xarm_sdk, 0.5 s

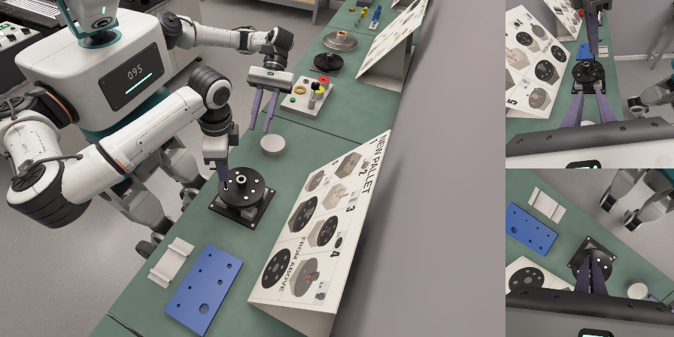R 450 -84 147, 0 0 -100, -46 89 0, 4. L 452 110 147, 12 -78 -62, -99 -16 0, 30. Base. Camera 710 -409 695, -29 54 -79, 89 46 -1
right.set_servo_cartesian([450.0, -84.0, 147.3, -179.9, -0.1, -152.7])
right.set_gripper_position(29)
left.set_servo_cartesian([452.0, 109.5, 147.2, 179.7, -51.9, -80.8])
left.set_gripper_position(197)
base.move(0.0, 0.0, 0.0)

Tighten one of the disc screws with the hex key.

right.set_servo_cartesian([450.0, -84.0, 145.3, -179.8, 0.0, -187.8])
right.set_gripper_position(0)
left.set_servo_cartesian([452.0, 109.6, 147.1, 179.7, -51.9, -80.8])
